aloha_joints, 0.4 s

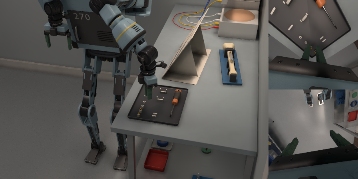R joints 169 -1 -147 139 -39 22 -112, 278 -111 203, 0 0 -100, 0 100 0, 110. L joints 125 -16 132 103 76 51 51, 438 410 94, -1 1 -100, 81 58 0, 20. Torso joints 481. Base. Camera 1792 782 1060, -79 -26 -55, -29 96 -2
[2.180, -0.285, 2.307, 1.796, 1.333, 0.890, 0.887, 0.18, 2.946, -0.014, -2.563, 2.421, -0.685, 0.389, -1.963, 1.00, 0.481, 0.000, 0.000, 0.000]

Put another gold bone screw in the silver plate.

[2.151, -0.304, 2.396, 1.724, 1.311, 0.826, 1.202, 0.18, 2.938, -0.017, -2.567, 2.420, -0.687, 0.383, -1.963, 1.00, 0.482, 0.000, 0.000, 0.000]
